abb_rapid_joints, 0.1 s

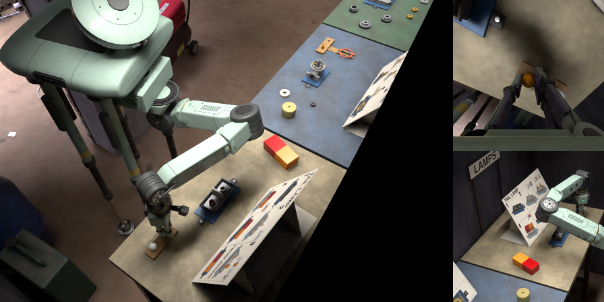R joints 2 110 79 116 68 91 -137, 407 -377 51, 0 -1 -100, 28 -96 1, 23. Torso joints 570. Base. Camera 827 -793 1180, -25 55 -80, 93 37 -4
MoveAbsJ [2.4,109.5,78.6,115.8,67.7,91.0,-136.8], vmax, fine, tool0;
g_MoveTo 22.8;
Set_torso [569.8];
Set_base [0.0,0.0,0.0];

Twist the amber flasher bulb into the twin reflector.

MoveAbsJ [2.5,110.1,78.0,115.2,66.9,91.7,-136.6], vmax, fine, tool0;
g_MoveTo 19.0;
Set_base [-0.2,0.0,0.0];
